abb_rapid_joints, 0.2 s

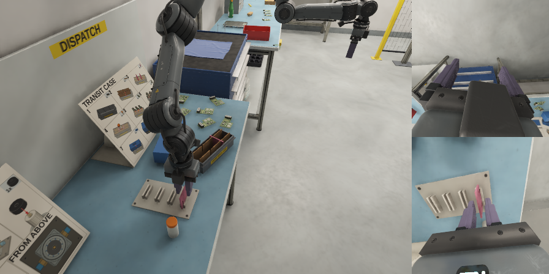R joints -15 45 29 39 -57 -31 87, 144 -707 68, 0 0 -100, 96 27 0, 24. L joints 7 3 12 93 9 -101 -22, 461 363 217, 0 0 -100, 0 -100 0, 94. Torso joints 739. Base. Camera 465 -1112 708, -39 66 -64, 86 51 -1
T_ROB_R: MoveAbsJ [-15.4,44.8,29.0,39.4,-57.4,-30.6,86.8], vmax, fine, tool0;
T_ROB_R: g_MoveTo 23.8;
T_ROB_L: MoveAbsJ [7.1,3.3,12.4,93.0,8.9,-100.8,-21.5], vmax, fine, tool0;
T_ROB_L: g_MoveTo 94.0;
Set_torso [738.7];
Set_base [0.0,0.0,0.0];

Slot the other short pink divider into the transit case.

T_ROB_R: MoveAbsJ [-14.2,44.6,28.0,37.6,-56.1,-30.3,85.4], vmax, fine, tool0;
